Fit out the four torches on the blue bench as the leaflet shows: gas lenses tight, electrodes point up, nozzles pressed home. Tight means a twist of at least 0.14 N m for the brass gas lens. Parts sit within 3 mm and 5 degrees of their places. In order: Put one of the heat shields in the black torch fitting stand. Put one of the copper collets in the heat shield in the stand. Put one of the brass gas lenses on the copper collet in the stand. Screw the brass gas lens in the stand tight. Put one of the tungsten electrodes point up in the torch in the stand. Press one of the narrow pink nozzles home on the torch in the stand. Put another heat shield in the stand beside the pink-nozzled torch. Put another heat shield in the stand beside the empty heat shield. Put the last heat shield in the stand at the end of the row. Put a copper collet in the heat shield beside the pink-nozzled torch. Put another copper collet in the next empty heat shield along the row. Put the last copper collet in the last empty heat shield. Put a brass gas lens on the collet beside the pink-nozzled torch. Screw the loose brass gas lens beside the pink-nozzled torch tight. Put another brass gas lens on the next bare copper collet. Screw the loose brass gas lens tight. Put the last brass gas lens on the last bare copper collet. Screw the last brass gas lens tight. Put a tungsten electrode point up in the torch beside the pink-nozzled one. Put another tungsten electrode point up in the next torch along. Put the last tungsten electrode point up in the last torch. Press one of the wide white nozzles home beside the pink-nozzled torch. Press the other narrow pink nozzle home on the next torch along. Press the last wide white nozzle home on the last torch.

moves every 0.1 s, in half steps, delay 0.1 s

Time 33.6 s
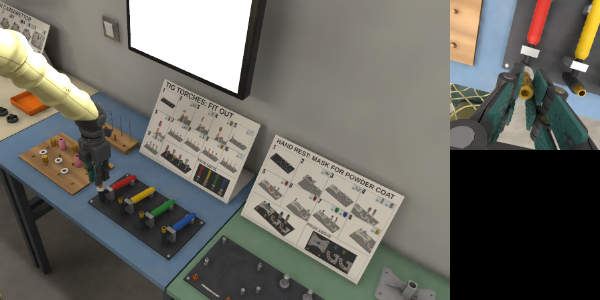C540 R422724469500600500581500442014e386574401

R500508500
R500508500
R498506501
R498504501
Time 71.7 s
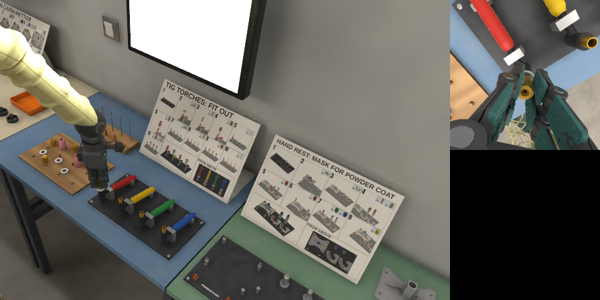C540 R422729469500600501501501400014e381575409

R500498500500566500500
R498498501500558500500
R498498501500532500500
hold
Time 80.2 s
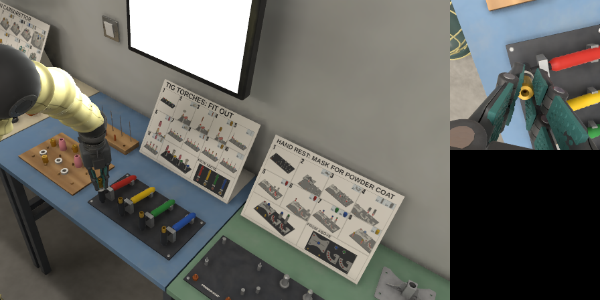C540 R422729469499600500592500538014e419588383

R498498501500566500500
R498498501500564500500
R498498501500564500500
R498498501500566500500
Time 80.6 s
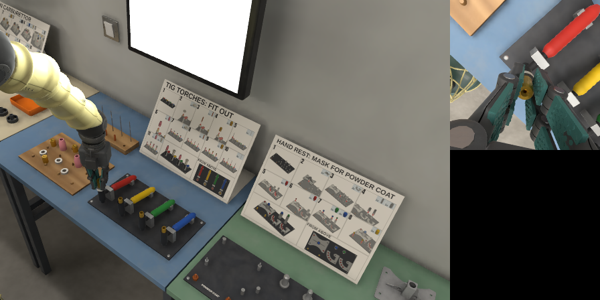C540 R422729469500600501600500490014e407581390

R498498501500568500500
R498498501500566500500
R498498501500566500500
R498498501500566500500
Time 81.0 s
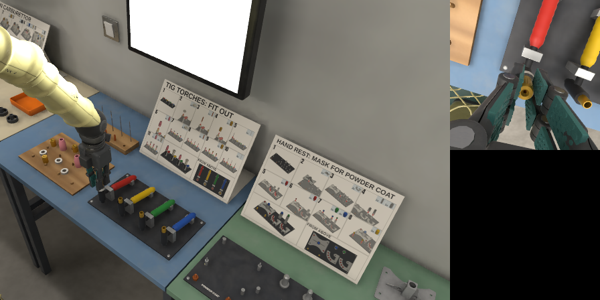C540 R422729469500600501581501442014e396577399

R498500501500568500500
R498500501500568500500
R498500501500568500500
R498500501500568500500
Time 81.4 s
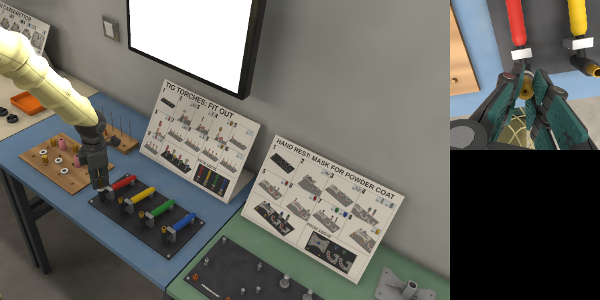C540 R422729469500600501541501409014e384575407

R500500500500568500500
R500500500500566500500
R498500501500566500500
R498498501500566500500
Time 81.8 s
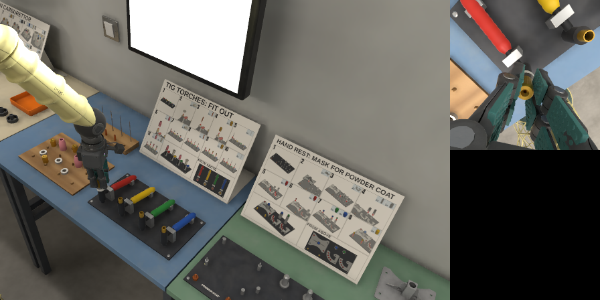C540 R422729469501600501491501400014e373575416

R498498501500562500500
R498498501500540500500
hold
hold
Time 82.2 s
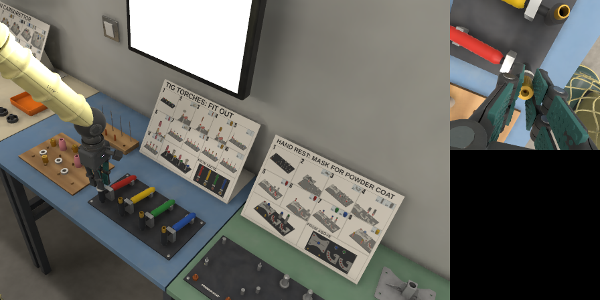C540 R422729469501600500455501411014e365576423

R500500500500500500515
R500500500500500500510
hold
hold
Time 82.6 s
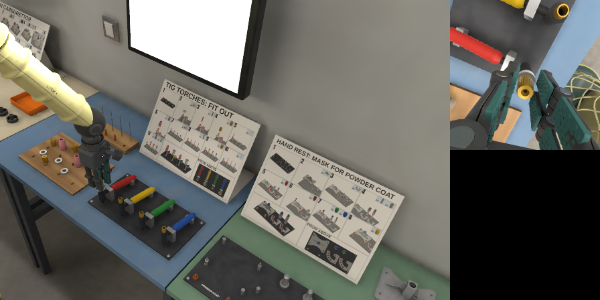C540 R422729469501600500455501411024e364576423

hold
hold
hold
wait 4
R498498501500488500500
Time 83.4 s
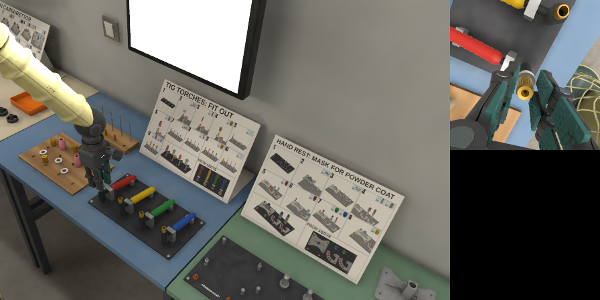C540 R422729469501600500455501411024e364576423

R498498501500464500500
R500500500500446500500
R502502499500440500500
R500500500500440500500
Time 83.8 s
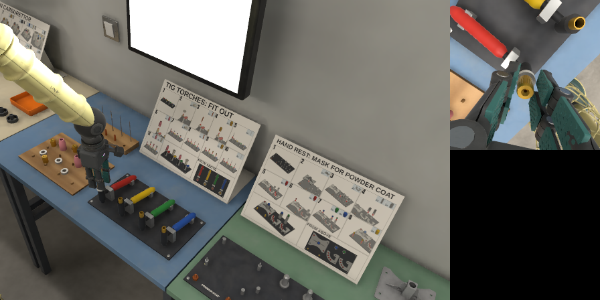C540 R422729469501600501483501401024e369575419

R497498499500438500500
R497498499500438500500
R500500500500440500500
R501500502500440500500
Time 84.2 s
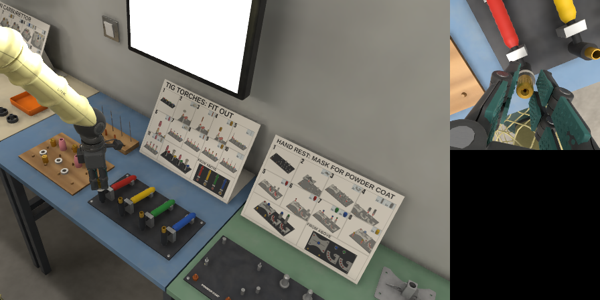C540 R422729469500600501530501405024e378575412

R500500500500442500500
R498500501500440500500
R498500501500440500500
R500500500500442500500
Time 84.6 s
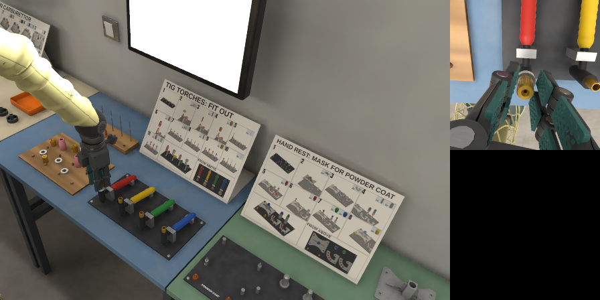C540 R422729469500600501570501428024e388575405

R500500500500440500500
R500500500500440500500
R500500500500440500500
R500500500500440500500
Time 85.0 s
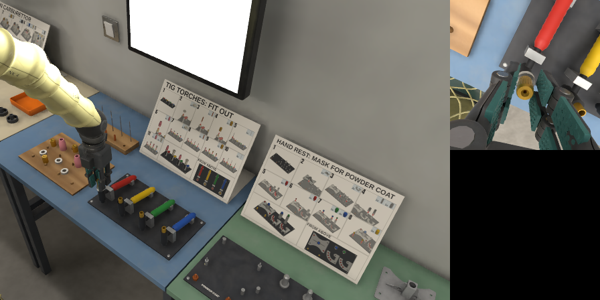C540 R422729469500600501594501467024e397578398

R498500501500440500500
R497500499500440500500
R498498501500440500500
R500498500500440500500
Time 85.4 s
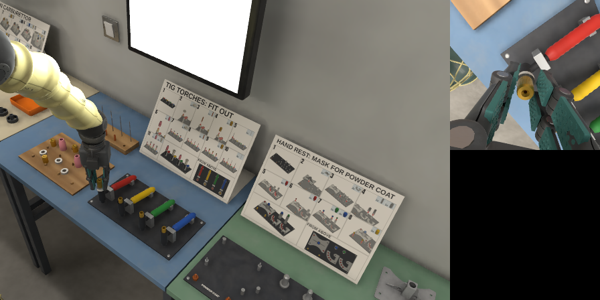C540 R422729469499600500599501513024e407581391

R500500500500440500500
R500500500500440500500
R500500500500440500500
R498500501500440500500
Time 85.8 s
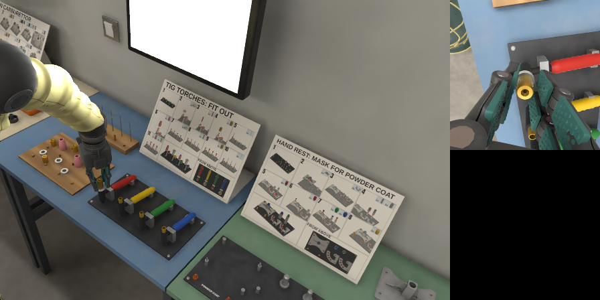C540 R422729469499600500583501556024e417587384

R497500499500440500500
R498500501500440500500
R500500500500452500500
R500500500500478500500
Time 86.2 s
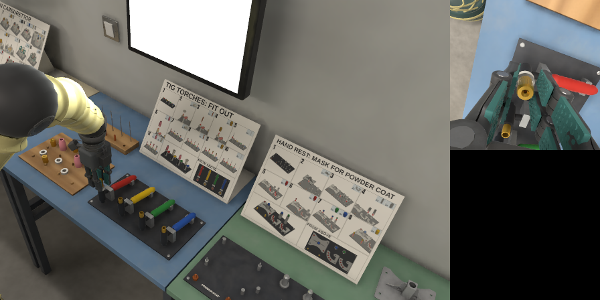C540 R422729469499600500550500587024e426593378

R498500501500494500500
hold
hold
hold
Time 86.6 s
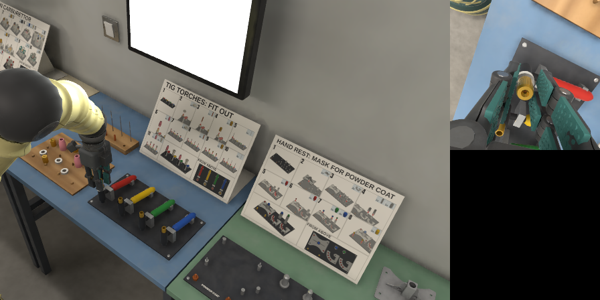C540 R422729469499600500545500590024e428594377

hold
hold
R498500501500500500476
hold
hold
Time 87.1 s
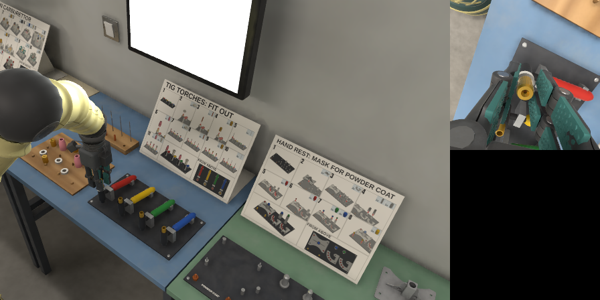C540 R422729469499600500545500589018e428594377

hold
hold
hold
hold
hold
R500498500
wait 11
R500498500500514500500
R498498501500542500500
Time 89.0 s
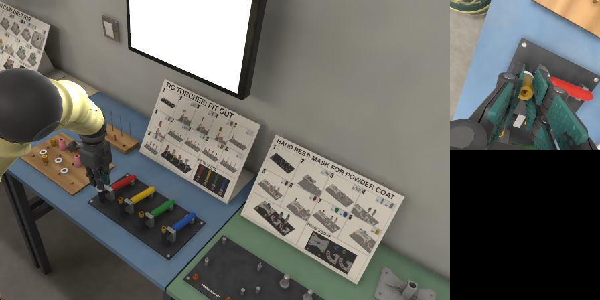C540 R422729469499600500545500589014e428594377

R498500501500564500500
R498500501498572501500
R498500501498568501500
R498500501498566501500
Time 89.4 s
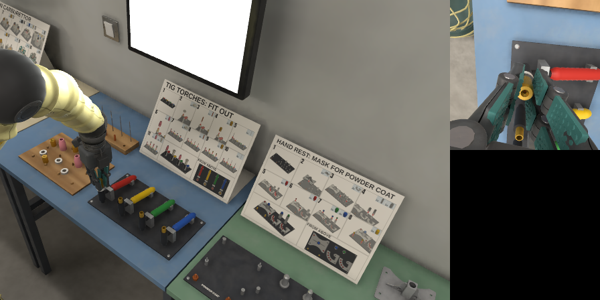C540 R422729469499600500577500564014e420588382

R498500501498566501500
R498500501498564501500
R498500501498564501500
R498500501498564501500
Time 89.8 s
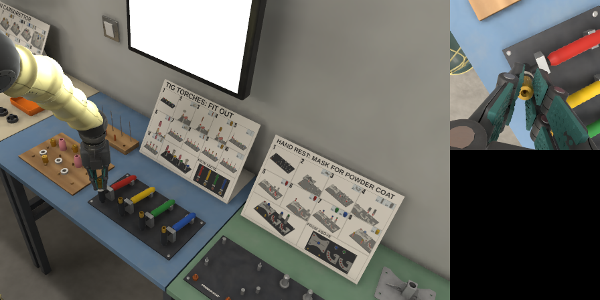C540 R422729469499600501598501519014e408582390

R498500501498564501500
R498500501498566501500
R498500501500566500500
R498500501500568500500
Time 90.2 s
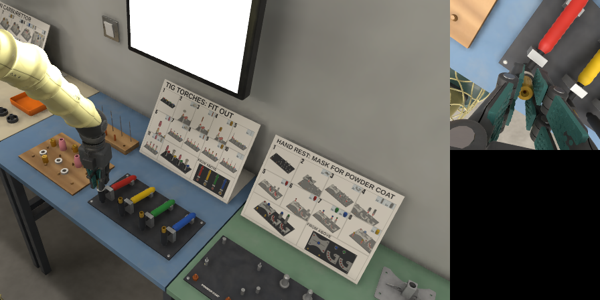C540 R422729469500600501595501469014e397578398

R498500501498568501500
R498500501498568501500
R498500501500566500500
R498500501500568500500
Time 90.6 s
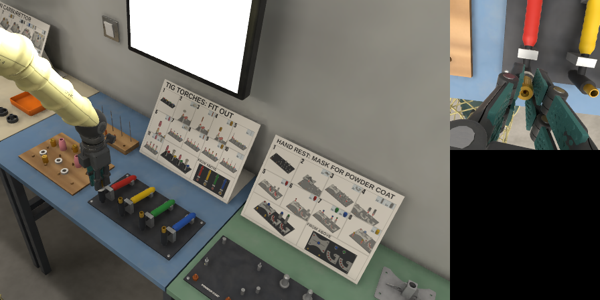C540 R422729469500600501567501426014e386575406

R500500500500568500500
R500500500500566500500
R498500501500566500500
R498500501500566500500
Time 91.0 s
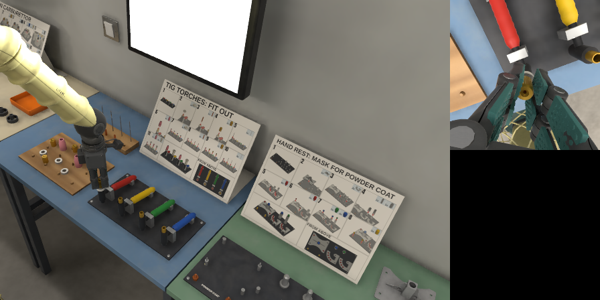C540 R422729469500600501521501402014e375575415

R498500501500566500500
R498500501500564500500
R498500501500560500500
R498500501500538500500
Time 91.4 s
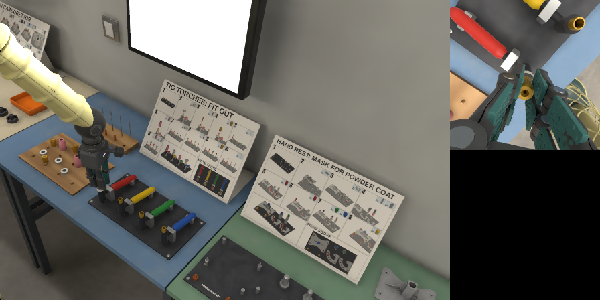C540 R422729469501600501471501404014e364576423

R500500500500514500500
hold
hold
R500500500500500500514
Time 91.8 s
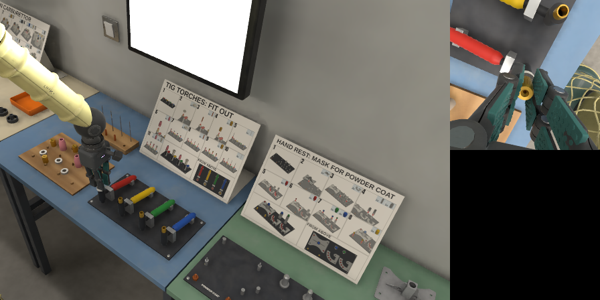C540 R422729469501600501455501411014e360577427

R500500500500500500510
hold
hold
hold
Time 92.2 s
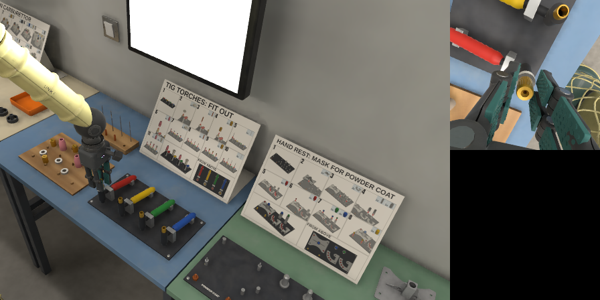C540 R422729469501600501455501411024e361577427

hold
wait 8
R498500501500488500500
R498500501500464500500
R500500500500446500500
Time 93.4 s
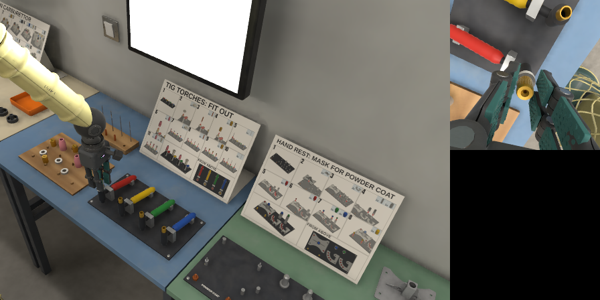C540 R422729469501600501462501408024e361577426

R502500499500440500500
R500498500500440500500
R498498501500440500500
R498500501500440500500
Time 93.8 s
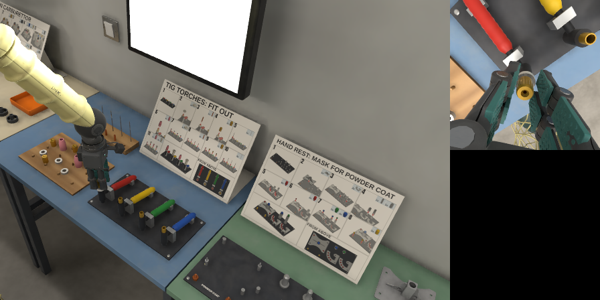C540 R422729469501600501506501400024e370575419

R498500501500440500500
R500500500500440500500
R500500500500440500500
R500500500500440500500
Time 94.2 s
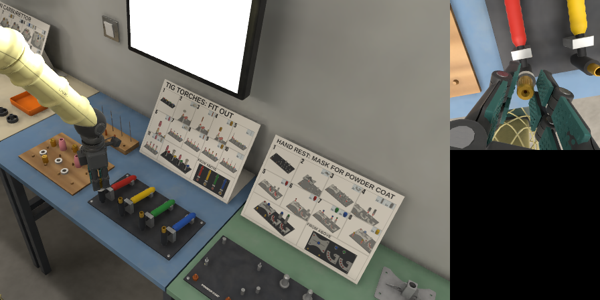C540 R422729469500600501550501414024e379575411

R500500500500440500500
R500500500500440500500
R499500498500440500500
R498500501500440500500
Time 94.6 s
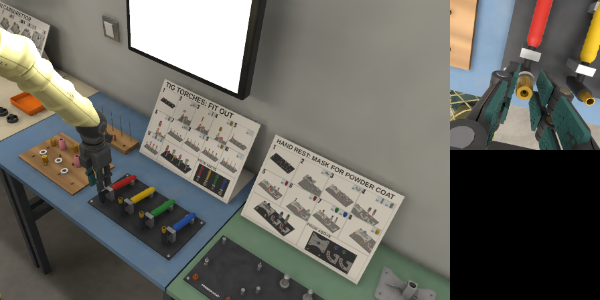C540 R422729469500600501584501446024e389576404

R498500501500440500500
R498498501500440500500
R499500498500440500500
R500500500500442500500
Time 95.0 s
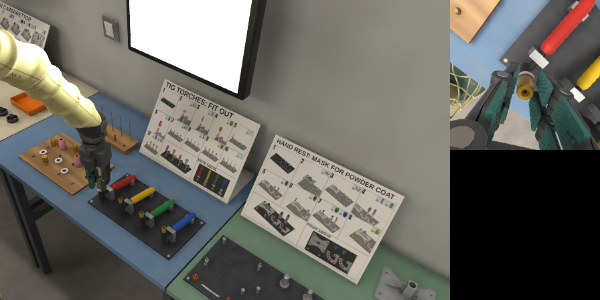C540 R422729469499600501599501490024e399578397

R500500500500442500500
R498500501500440500500
R498500501500440500500
R500500500500440500500
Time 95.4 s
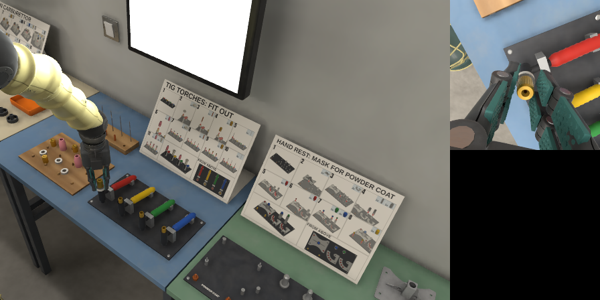C540 R422729469499600500594501535024e409582390

R500500500500440500500
R498500501500440500500
R498500501500440500500
R498500501500440500500
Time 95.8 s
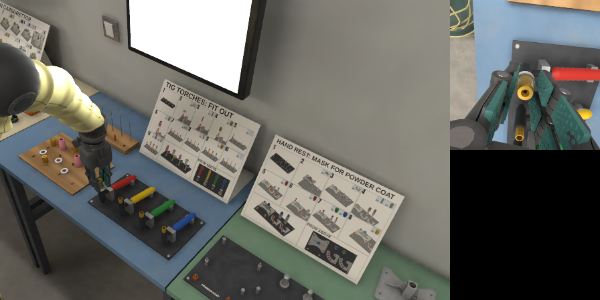C540 R422729469499600500568501573024e418587383

R500500500500452500500
R500498500500476500500
hold
hold
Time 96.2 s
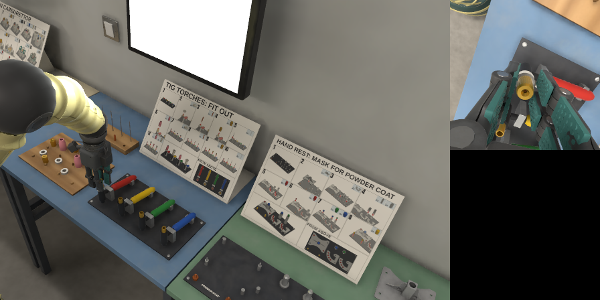C540 R422729469499600500545501589024e425592379

hold
hold
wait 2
R498500501500500500476
hold
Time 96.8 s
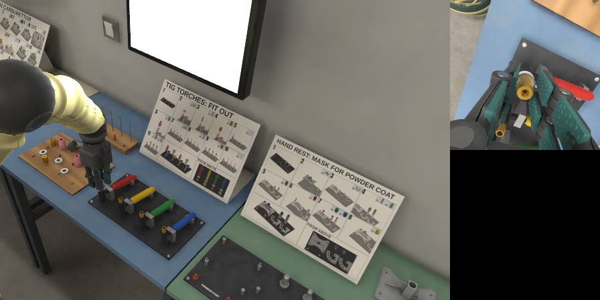C540 R422729469499600500545501589024e425592379

R500500500
hold
hold
hold
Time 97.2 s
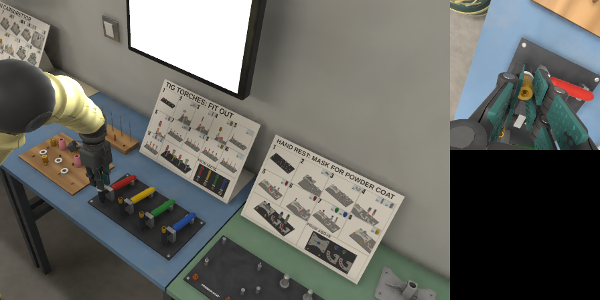C540 R422729469499600500545501589014e425592379

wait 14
R500500500500512500500
R498500501500540500500
R498500501498562501500
R498500501498568501500
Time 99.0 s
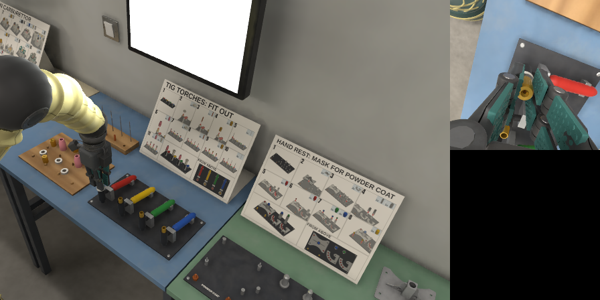C540 R422729469499600500557501582014e422590381

R498500501498570501500
R498500501498568501500
R498500501498566501500
R500500500498566501500
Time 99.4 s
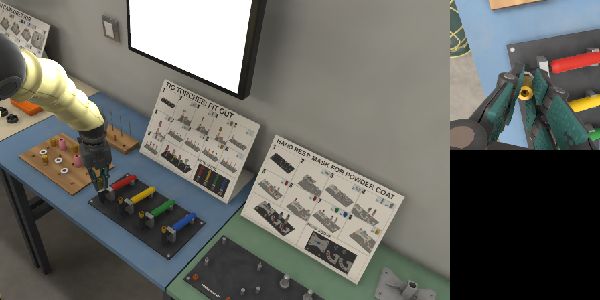C540 R422729469499600501591501542014e411583388

R498500501498566501500
R498500501498566501500
R498500501498568501500
R498500501498568501500
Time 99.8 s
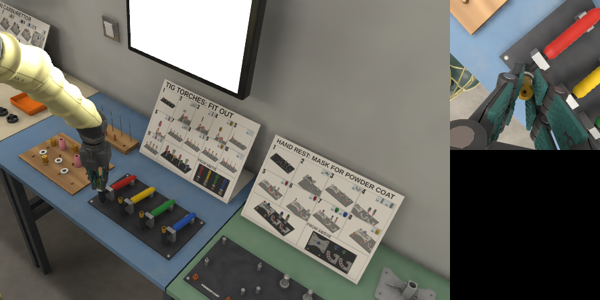C540 R422729469499600501600501493014e399578396

R498500501498568501500
R498500501498568501500
R498500501498568501500
R500500500498568501500
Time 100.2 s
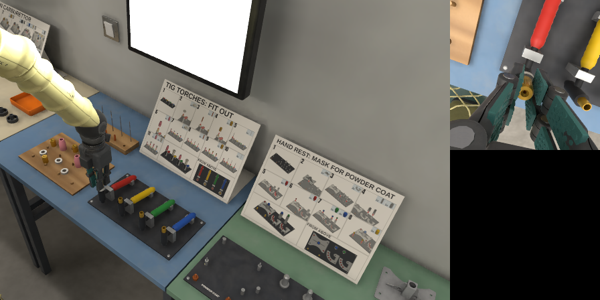C540 R422729469500600501582501443014e388576405

R500500500500568500500
R500500500500568500500
R498500501500568500500
R498500501500566500500
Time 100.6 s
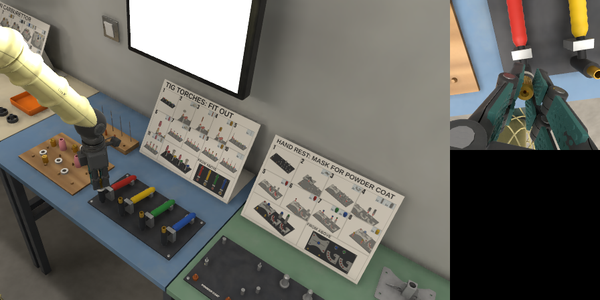C540 R422729469500600501543501410014e377575413

R498500501500566500500
R498500501500564500500
R500500500500564500500
R500500500500564500500
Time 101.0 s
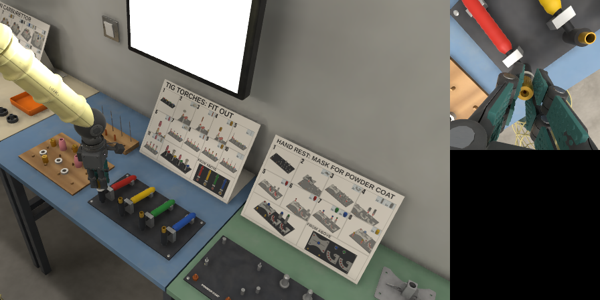C540 R422729469501600501494501400014e366576422

R500500500500558500500
R498500501500534500500
R500500500500512500500
hold
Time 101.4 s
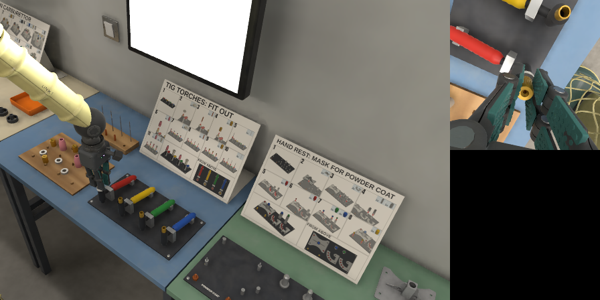C540 R422729469501600501456501410014e358578429

hold
R500500500500500500515e479506519
R498500501500500500510
R498500501
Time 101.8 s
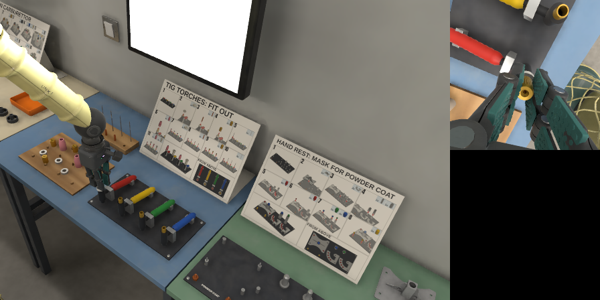C540 R422729469501600501454501411015e356578431

hold
hold
hold
hold
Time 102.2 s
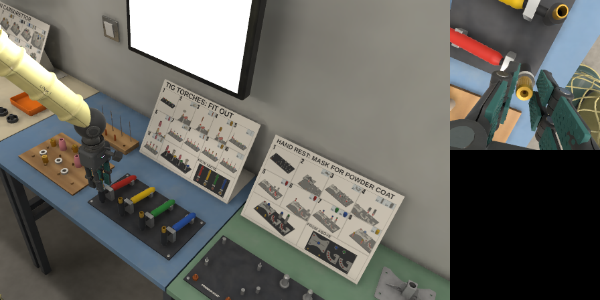C540 R422729469501600501454501411024e355578431

hold
hold
hold
hold
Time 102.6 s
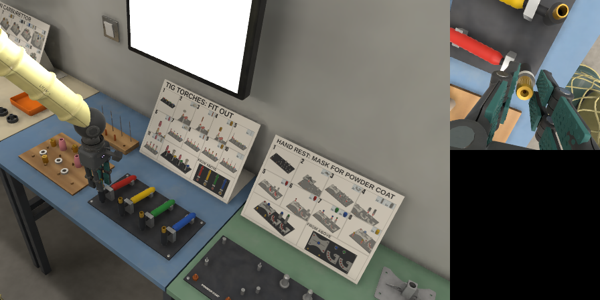C540 R422729469501600501455501411024e355578431

hold
hold
hold
R500500500500500500476
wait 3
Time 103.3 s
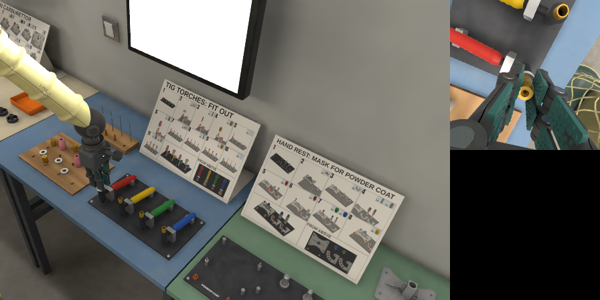C540 R422729469501600501455501411014e355578431

hold
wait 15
R500500500500500500514
R500500500500500500509
hold
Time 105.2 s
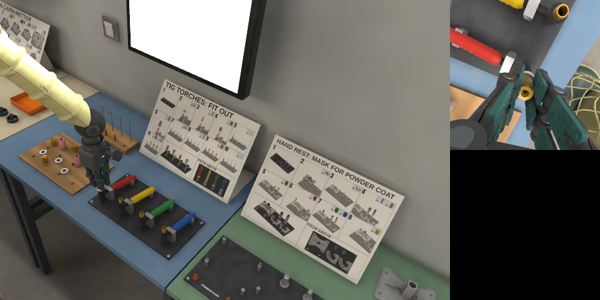C540 R422729469501600500455501411017e355578432

hold
hold
hold
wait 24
Re513496489
